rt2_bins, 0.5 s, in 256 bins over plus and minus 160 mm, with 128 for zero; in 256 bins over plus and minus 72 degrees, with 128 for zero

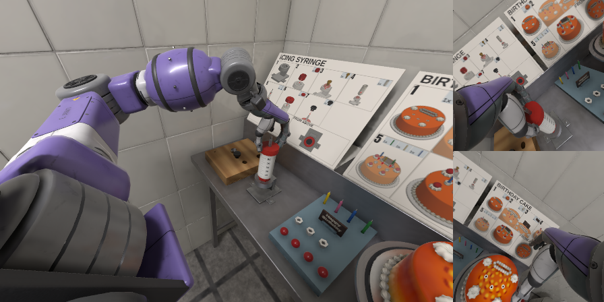R 477 -85 386, 0 0 -100, 100 0 0, 96, tips 15 -12 123, 21 106 124, 4 106 125, -13 107 122. L 467 352 194, 0 1 -100, -99 13 0, 45, tips 15 -16 124, 23 -76 125, 6 -75 125, -10 -43 56. Base. Head 58 35. Camera 152 75 459, 43 69 -58, 85 -53 0

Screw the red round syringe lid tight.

0 128 128 128 128 128 128 0 128 128 128 128 128 128 128 128 128 128 128 128 129 126 128 128 128 47 175 128 127 128 128 129 128 128 129 128 128 128 128 128 128 128 128 128
